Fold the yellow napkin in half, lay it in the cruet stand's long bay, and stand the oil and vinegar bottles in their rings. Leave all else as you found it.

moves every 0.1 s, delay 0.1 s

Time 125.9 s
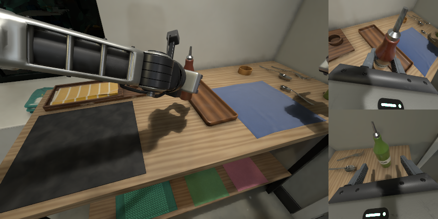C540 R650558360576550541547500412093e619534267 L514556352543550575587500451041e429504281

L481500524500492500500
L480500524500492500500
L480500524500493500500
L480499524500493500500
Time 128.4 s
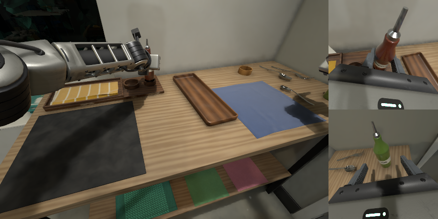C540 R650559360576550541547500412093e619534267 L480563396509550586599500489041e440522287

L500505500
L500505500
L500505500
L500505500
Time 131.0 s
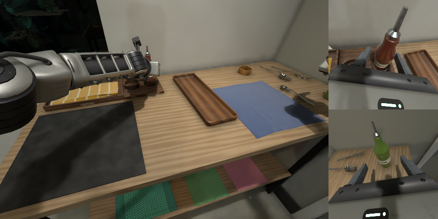C540 R650559360576550541547500412093e619534267 L479569396509550586599500489068e441525287

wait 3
L500500499
L500499497
L499496494
L499493490
L498490485
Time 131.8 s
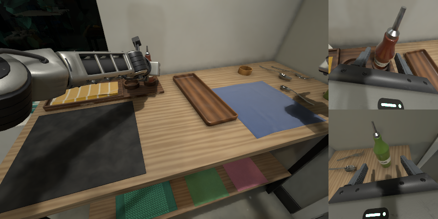C540 R650559360576550541547500412093e619534267 L479568395509550586599500489068e439523287

L498490482
L498493488
hold
L500500500
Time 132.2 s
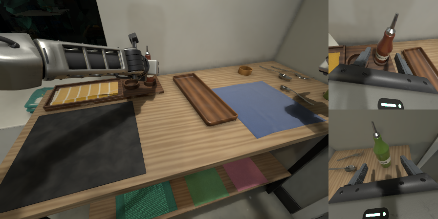C540 R650559360576550541547500412093e620534267 L478564389509550586599500489068e433517285

hold
L500499498
R501501501 L499493488
R502501502500500500497 L497486476500500500504
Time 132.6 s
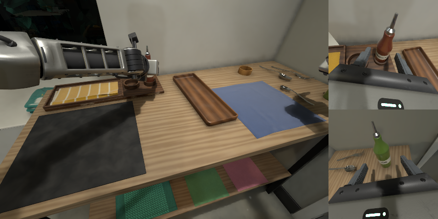C540 R650559360576550541547500412093e619534267 L478563387509550586599500490068e431515285

R505503502500500500507 L494482467
R507505504500500500506 L491481464
R510507505 L487481463499499500500
R511507507500500500490 L483481463e474473479
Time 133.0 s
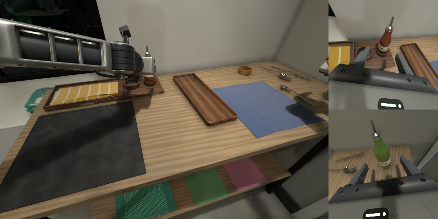C540 R653560362576550541547500412090e619534268 L475556374509550586599500490072e423507280

R513508507 L479482463498498500500
R513509507 L476484464498498500505
R514509507 L474486465498498500500
R513508507500499500495 L471487466498497500507
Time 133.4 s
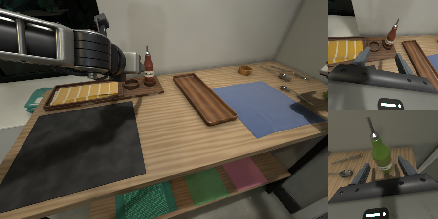C540 R658564365576550540547500412080e618533270 L466549358507551586600500492072e411496271

R513508507 L468487467498497500500
R513508507500500499497 L466488468497497500509
R511507506 L464490470497496500500e475490465
R509506504 L463491472497496500500e476492464
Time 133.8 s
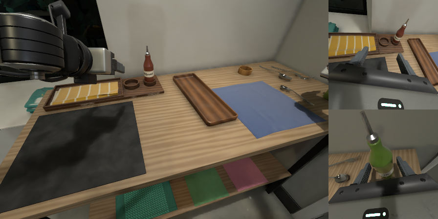C540 R664567368577550541547500412072e617533274 L453543344503554584600499496081e398491257

R506504503 L461492474497496500500
R503502502500500500492 L459494476497496500504
L459497478496496500500
R500500500500500500492 L461497479497496500500
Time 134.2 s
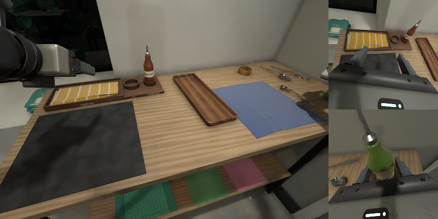C540 R666569369577550540547500412064e617533276 L434540332498557582600499503085e385491238

L463498482497496501500e480515470
R500499500500500500491 L465499485497496501500e482518474
L470500488498497500500
R500500500500500501490 L474499490498497500503
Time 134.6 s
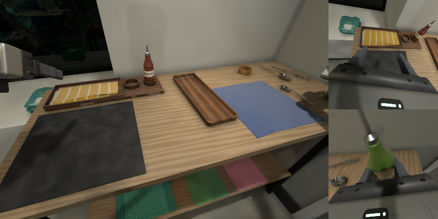C540 R666569369577550540547499412053e617533276 L421539326494560580600500507085e379496228

R500500500500500500490 L480499493
R500500500500500500490 L486500496499498500500
L491500497e495509496
L495500498e495509498
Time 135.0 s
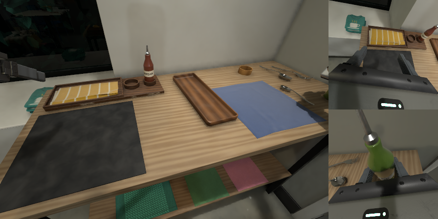C540 R666569369577550540547499412053e617533276 L413539323492561578599500510088e375500222

L497500499e498505500
L499500500e500501501
Le500500500
hold
hold
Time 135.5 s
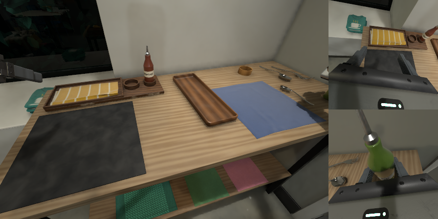C540 R666569369577550540547500412053e617533276 L412539323492561578599500510088e374503221

hold
R500499500
R500498500
R500495500
R499491500
R498488499
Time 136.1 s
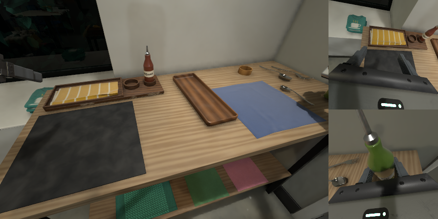C540 R666568369576550540547500412053e617533276 L412539323492561578599500510088e374503221

R497485499501499500500
R495481498
R491480498500498500500
R483482500500496499500
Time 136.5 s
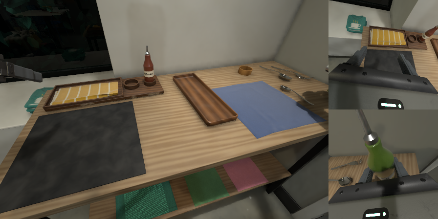C540 R664560368576550542548500413053e617533273 L412539323492561578599500510088e374503221

R476486501500495499500
R470488503500495500500
R466491504500495500500
R464493505500494500500
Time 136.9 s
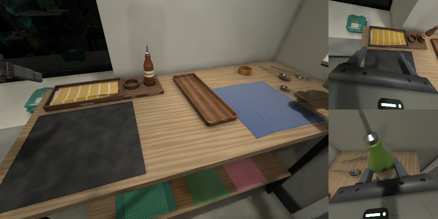C540 R652555369573550548555500416053e618533271 L412539323492561578599500510088e374503221

R464494505500493500500
R463494505500493500500
R461495506500494500500
R460496507500494500500
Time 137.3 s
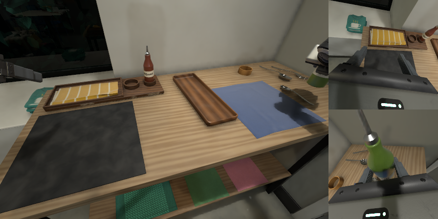C540 R636553372568550554563500422053e618532272 L412539323492561578599500510088e374503221

R461497507500493500500
R461497506500493500500 L500500500
R460497505500493500500
R459497504500493500500
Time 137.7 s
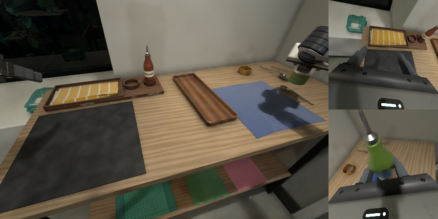C540 R619552374562550561570500429053e616532276 L412539323492561578599500510088e374503221

R459498503500493500500
R458499503500492500500
R459499502500492500500
R459498501500492500500e495495511 Le500500500
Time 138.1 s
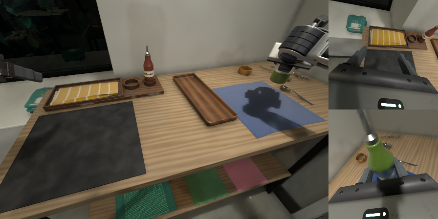C540 R603552375555550567577500436053e615531280 L412539323492562578599500510088e374503221

R459498501500492500500
R459497501500491500500
R459500500500491500500
R460499499500491501500
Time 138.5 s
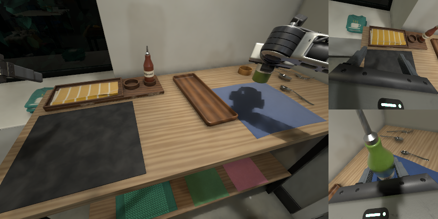C540 R583551375545550574585500448053e611529286 L412539323492561578599500510088e374503221

R460499499500491501500
R460499499500491500500
R459499499500491499500e488494516
R458499499500491500500e488494516
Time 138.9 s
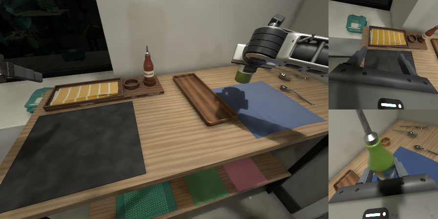C540 R568551375536550579591500458053e608529291 L412539323492562578599500510088e374503221

R459499499500491500500e487494516
R460500498500491500500
R459500498500491500500
R459500498500491500500
